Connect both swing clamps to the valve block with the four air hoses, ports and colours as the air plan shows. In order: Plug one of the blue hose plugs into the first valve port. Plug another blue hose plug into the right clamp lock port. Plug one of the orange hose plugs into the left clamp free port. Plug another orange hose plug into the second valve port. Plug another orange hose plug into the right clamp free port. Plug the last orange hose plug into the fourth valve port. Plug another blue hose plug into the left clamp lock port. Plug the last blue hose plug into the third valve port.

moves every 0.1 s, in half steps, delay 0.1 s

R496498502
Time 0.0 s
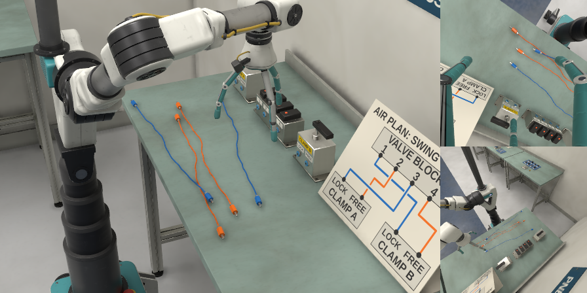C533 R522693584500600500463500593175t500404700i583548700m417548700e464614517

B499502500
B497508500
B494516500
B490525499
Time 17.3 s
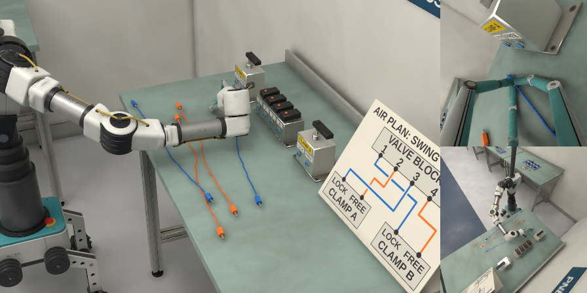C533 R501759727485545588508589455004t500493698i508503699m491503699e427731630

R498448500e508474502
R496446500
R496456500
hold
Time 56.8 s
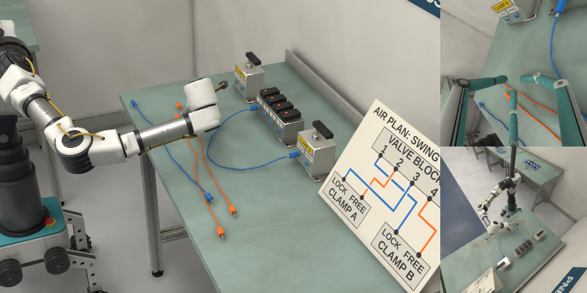C533 R479745690489557581508582444028t500480699i518510700m483510700e406728602

R446536565520470505500
R461534548516482505500
R476524528510492501500
hold
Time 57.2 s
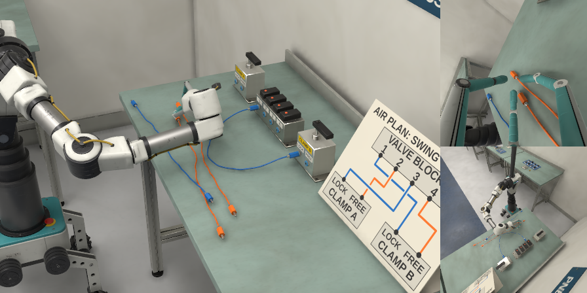C533 R470751701473547584514588455028t500480699i518510700m483510700e407735606

R494502504502500500500
R498498502
hold
hold
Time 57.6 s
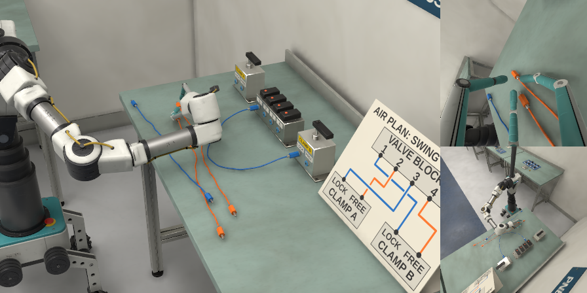C533 R469752702473546585514589457028t500480699i518510700m483510700e407735606

hold
R493496516498500500500
R488496533494500498500
R483502551480500493500
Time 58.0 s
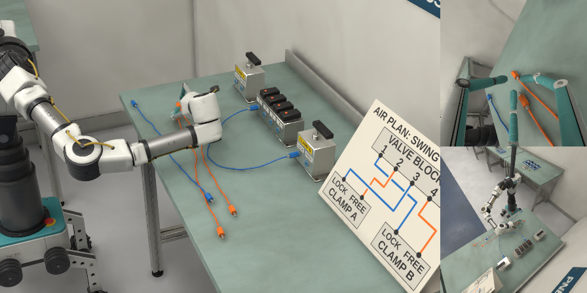C533 R468752704473546584514589456028t500480699i518510700m483510700e408736606

R480508561467500488500
R480516561459500486500
R481524553461500488500
R486528539471502492500
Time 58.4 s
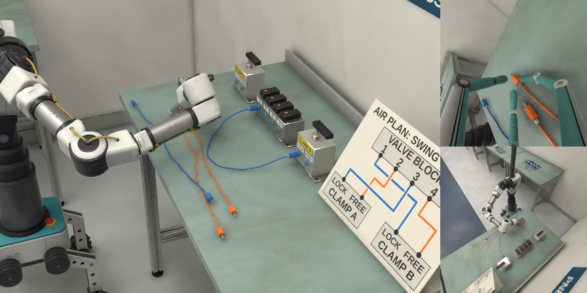C533 R466756713476564573520577439028t500480699i518510700m483510700e412733610

R491528523484502495500t500502500i497498500m503498500
R495518512t500505500i495497500m505497500
R496510504m505498500
Rt500505500i495500500m505500500
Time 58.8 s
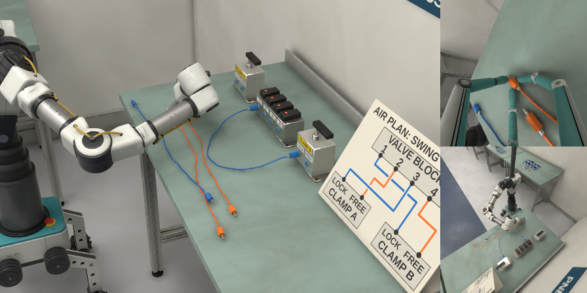C533 R465759715478569569521572434017t500484699i514505699m487505699e413733611

Rt500501500i499502500m502502500
Rt500504498i494500498m507499498
Rt500505498i491498497m509498497
Rt500505498i490498497m510498497
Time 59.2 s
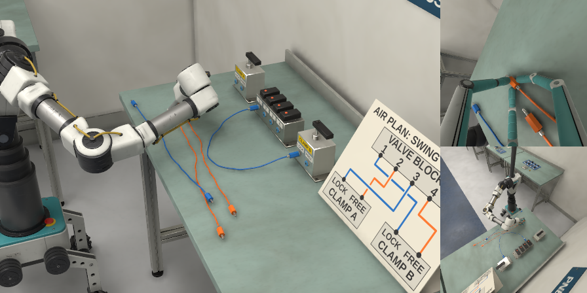C533 R465760715478569569521572434013t500488698i513504698m488503698e413733611

R498498502
R498484502
R504466502i491499498
R524450499i491498498
R546446493t500501500i490497497m510497497
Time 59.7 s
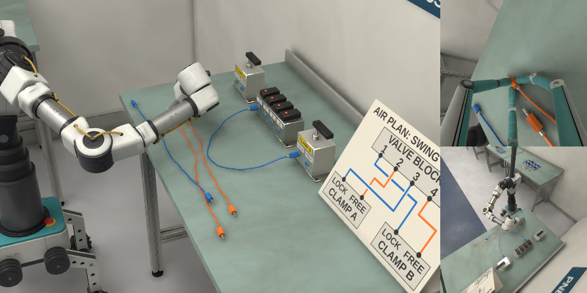C533 R465757715478569569521572434012t500490697i513504699m488504699e415732612

R568462490
R579484487
R573512490i490498497m510498497
R558532490498500498500
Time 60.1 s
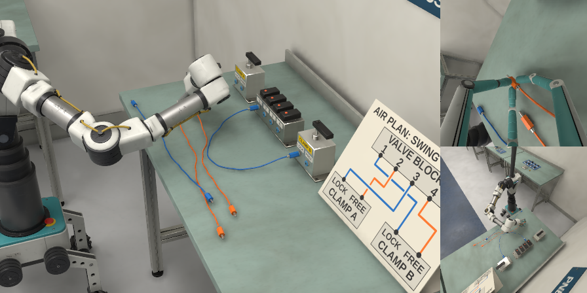C533 R477752714478569569521572434012t500489698i513504699m488504699e421731620

R534540496
R516536497i492498498m508499498
R504524500t500501500i497499499m503500499
Rt500499500i501500500m499500500
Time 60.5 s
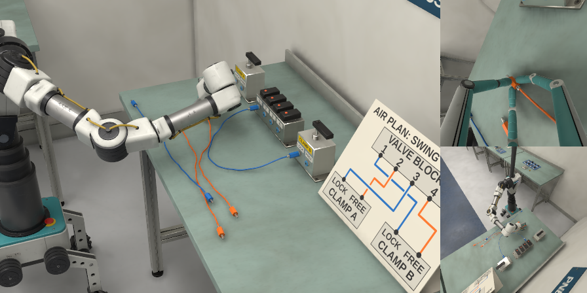C533 R483758713478570568521572434012t500489698i513504699m488504699e423733623

Rt500498500i501501500m499500500
Rt500497500i502501500m499501500
Rt500497500i502502500m498501500
Rt500496500i503502500m497502500
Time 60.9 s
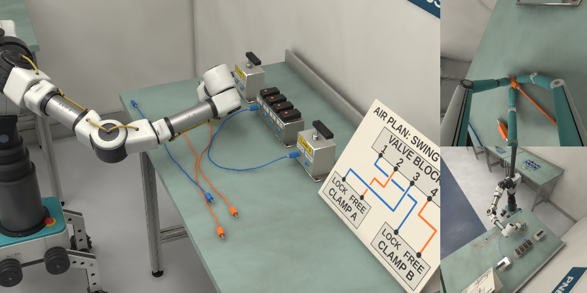C533 R483759713479570568521572434016t500487698i515505699m487505699e422733623

hold
Ri503502500
hold
R498496500i502502500m499501500
R500484498502500502500m498502500
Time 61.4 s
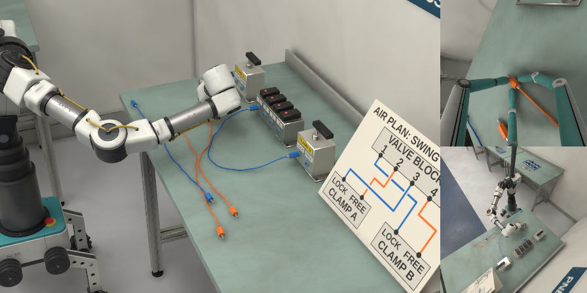C533 R483759713479570568521572434022t500484698i517506698m484505699e422733623

R501472490506500502500
R506464472518500505500
R511468451529500508500t500498501i499501501m500502500
R516478439535500510500t500497502i499502501
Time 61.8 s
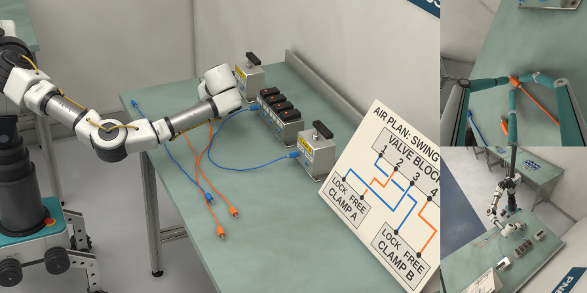C533 R484755710477565572520576438024t500483698i519508699m483507699e422733622

R516486439535500510500t500497501m500502500
R513492449529500508500
R508494461522500507500t500499500i500501500
R503496478
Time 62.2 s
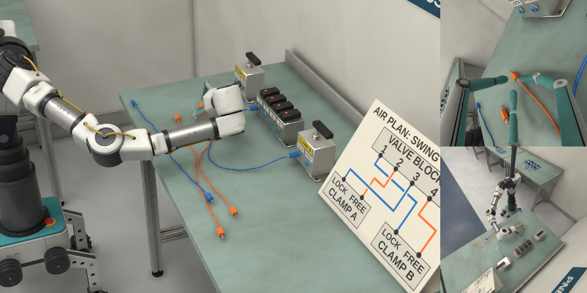C533 R487752701474549583515587453027t500480699i518509700m483509699e420736621

hold
hold
hold
R498498502
